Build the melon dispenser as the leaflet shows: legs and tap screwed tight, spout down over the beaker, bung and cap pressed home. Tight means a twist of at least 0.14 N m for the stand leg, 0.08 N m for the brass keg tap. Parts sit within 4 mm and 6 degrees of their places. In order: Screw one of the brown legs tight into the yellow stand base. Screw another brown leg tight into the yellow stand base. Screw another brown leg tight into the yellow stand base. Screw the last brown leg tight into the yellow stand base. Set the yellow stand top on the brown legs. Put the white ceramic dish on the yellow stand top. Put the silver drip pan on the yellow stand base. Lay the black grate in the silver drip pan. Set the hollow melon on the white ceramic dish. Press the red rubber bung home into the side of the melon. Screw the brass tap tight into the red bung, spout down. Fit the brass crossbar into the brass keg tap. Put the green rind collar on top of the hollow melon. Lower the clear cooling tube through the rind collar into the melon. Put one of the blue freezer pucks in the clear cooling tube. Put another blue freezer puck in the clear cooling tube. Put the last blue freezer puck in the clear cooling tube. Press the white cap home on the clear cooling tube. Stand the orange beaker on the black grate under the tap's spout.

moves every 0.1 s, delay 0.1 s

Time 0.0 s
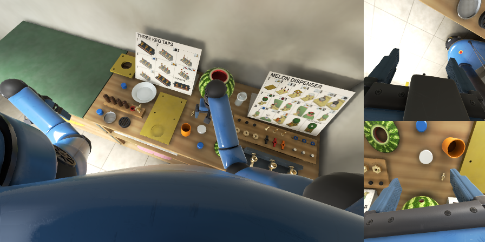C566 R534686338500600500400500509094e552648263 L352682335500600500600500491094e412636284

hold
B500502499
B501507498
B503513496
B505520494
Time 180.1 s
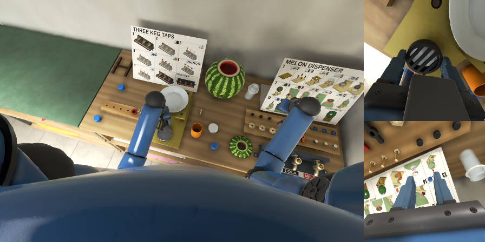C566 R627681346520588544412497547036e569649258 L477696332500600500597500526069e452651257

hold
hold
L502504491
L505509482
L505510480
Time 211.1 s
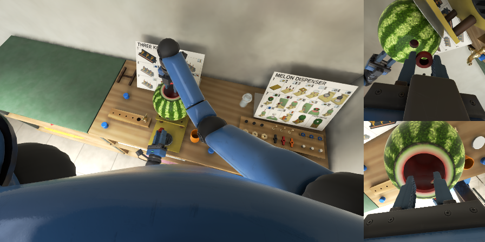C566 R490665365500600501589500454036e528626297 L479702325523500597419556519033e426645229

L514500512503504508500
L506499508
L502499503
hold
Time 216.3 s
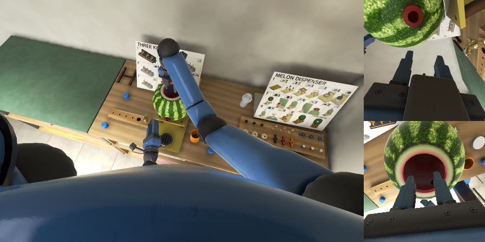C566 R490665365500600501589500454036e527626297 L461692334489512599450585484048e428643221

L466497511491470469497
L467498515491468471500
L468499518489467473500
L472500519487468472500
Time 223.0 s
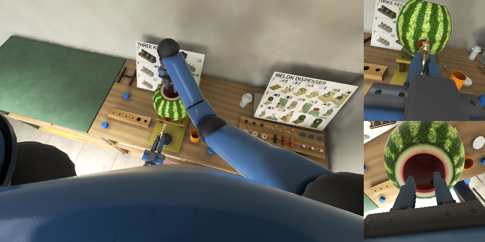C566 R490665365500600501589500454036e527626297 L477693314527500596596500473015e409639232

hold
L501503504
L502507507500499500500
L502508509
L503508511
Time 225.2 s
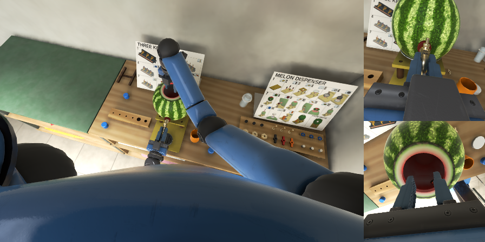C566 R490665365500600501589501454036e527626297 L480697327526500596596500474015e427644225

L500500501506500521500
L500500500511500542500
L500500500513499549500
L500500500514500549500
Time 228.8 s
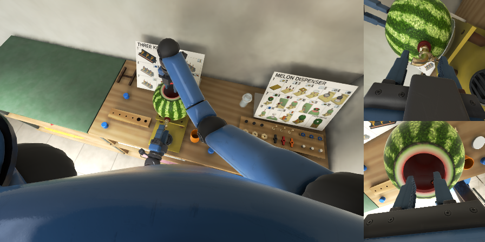C566 R490665365500600501589500454036e527626297 L480697327526500597540591489058e427644224

L500500499486500451500
L500500500486500451500
L500500500487500451500
L500500500488500454460
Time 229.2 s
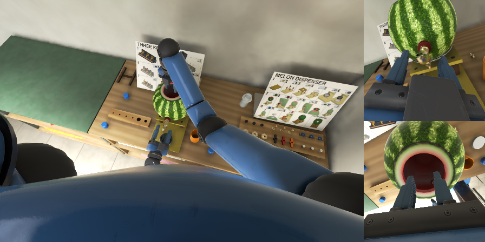C566 R490665365500600501589500454036e528626297 L480697327526500597590535476058e427644224

L500499500493500472460
L500499500498500491460
hold
L500500500500500500461
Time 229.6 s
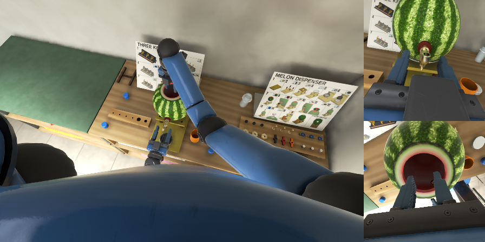C566 R490665365500600501589500454036e527626297 L480697327526500597597500474041e427644224

hold
hold
hold
L500500500501500504500
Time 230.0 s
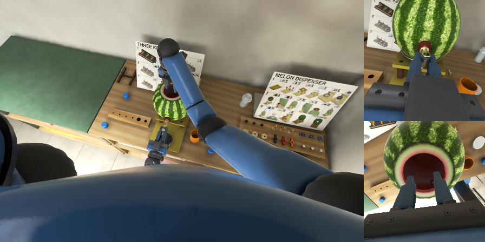C566 R490665365500600501589500454036e527626297 L480697327526500597597500474015e427644225

L500500500506500524494
L500500500512500545504
L500500500514500554500
L500500500515500556500
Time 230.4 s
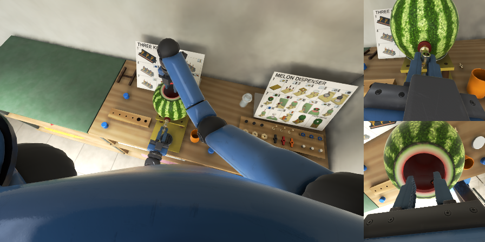C566 R490665365500600501589500454036e528626297 L480697327526500597585547477015e427644224

L500500500515500557500
L500500500515500557500
L500500500515500556500
L500500500515500556500
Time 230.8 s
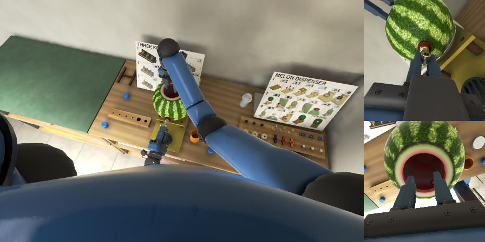C566 R490665365500600501589500454036e527626297 L480697327526500596518598495015e428644224

L500500500515500556500
L500500500515499556500
L500500500515499556500
L500500500515500556500
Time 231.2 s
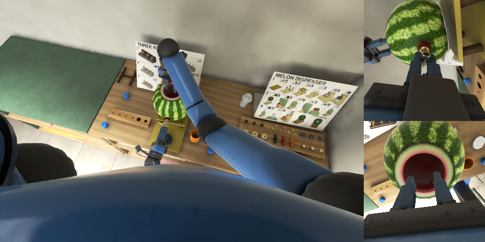C566 R490665365500600501589500454036e527626297 L480697327526500597446583515015e428644224

L500500500515500557500
L500500500514500553500
L500500500508500532500
L500500500503500511500
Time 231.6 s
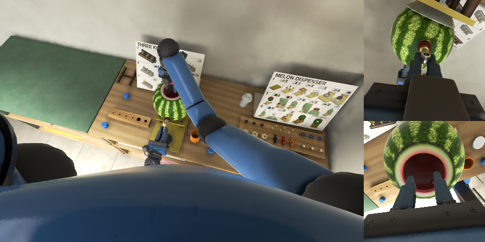C566 R490665365500600501589500454036e527626297 L480697327526500596404504526015e428644224

hold
hold
L500500500500500500540
L500500500500500500540
L500500500500500500540
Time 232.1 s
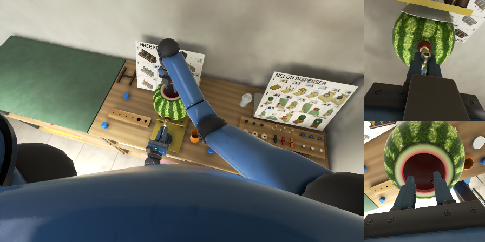C566 R490665365500600501589501454036e527626297 L480697327526500596404499526015e428644224

L500500500500500500539
hold
hold
L500499500499500496500
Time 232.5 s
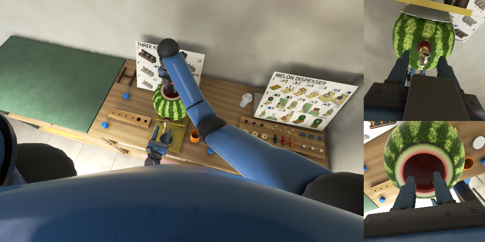C566 R490665365500600501589500454036e528626297 L480697327526500596404499526058e428644224

L500499500494500479500
L500500500489500460500
L500500500487500452500
L500500500487500451500
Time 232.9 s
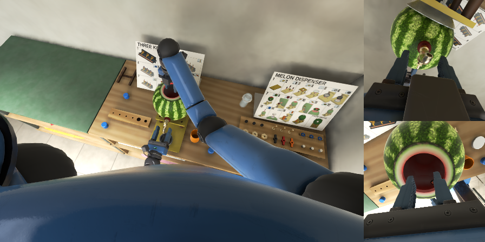C566 R490665365500600501589500454036e527626297 L480697327526500596409532525058e428644224

L500500499487500451500
L500500499486500451500
L500500500486500451500
L500499500487500451500
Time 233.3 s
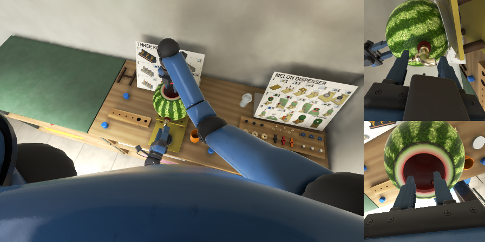C566 R490665365500600501589500454036e527626297 L480697327526500597466594509058e427644224

L500499500487500452500
L500500500487500452500
L500500500487500451500
L500500500487500451500
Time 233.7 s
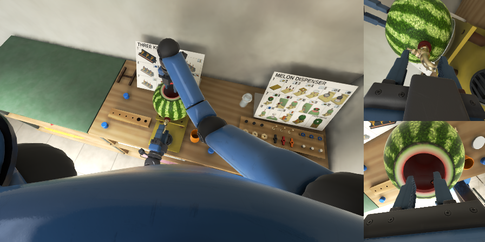C566 R490665365500600501589500454036e527626297 L480697327526500597540591489058e428644224

L500500500487500451500
L500500500486501450500
L500499500486501451500
L500499499488500455460
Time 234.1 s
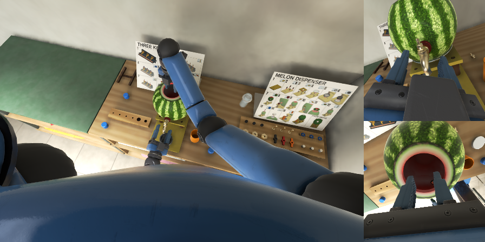C566 R490665365500600501589500454036e527626297 L480697327527500596590535475058e428644224

L500500499493500472460
L500500500497500490460
L500500501499500499460
L500500500500500501473
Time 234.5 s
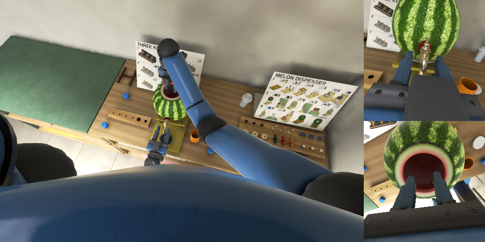C566 R490665365500600501589500454036e527626297 L480697327526500596596500474037e428644224

hold
hold
hold
L500499500501500504494
L500499500507500524504
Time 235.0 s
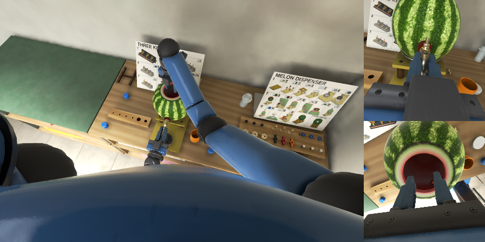C566 R490665365500600501589500454036e527626297 L480697327526500596596500474015e428644224

L500500500513500545500
L500500500515500554500
L500499500515500556500
L500500500515500556500
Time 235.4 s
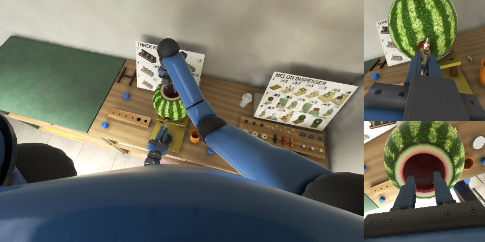C566 R490665365500600501589501454036e527626297 L480697327526500596573566480015e428644224

L500500499515500556500
L500500499515500556500
L500500500515500556500
L500500500515500556500
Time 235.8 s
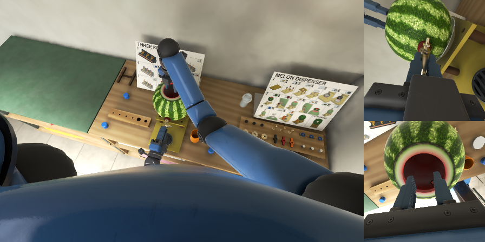C566 R490665365500600501589500454036e528626296 L480697327526500596496600501015e428644224

L500500499515500556500
L500500500515500556500
L500500500515500556500
L500500499515500557500
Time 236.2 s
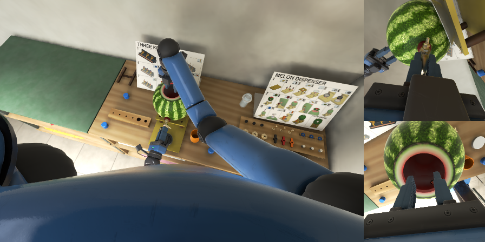C566 R490665365500600501589500454036e527626297 L480697327526500596430568519015e428644224

L500500499514500553540
L500500500509500532540
L500500499503500511540
L500500499500500502540
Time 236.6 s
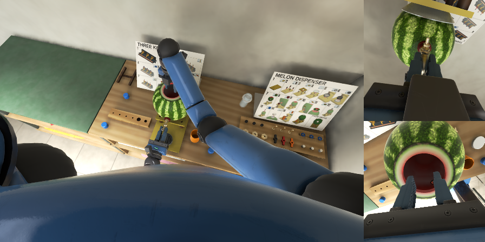C566 R490665365500600501589500454036e527626297 L480697327526500596404500526023e428644224

L500500500500500500527
hold
hold
hold
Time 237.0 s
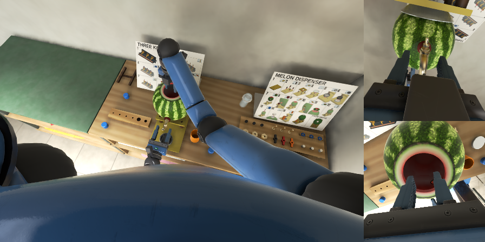C566 R490665365500600501589500454036e527626297 L480697327526500596404499526055e428644224

L500499500499500495500
L500499500493500476500
L500500500487500455500
L500500500485500445500
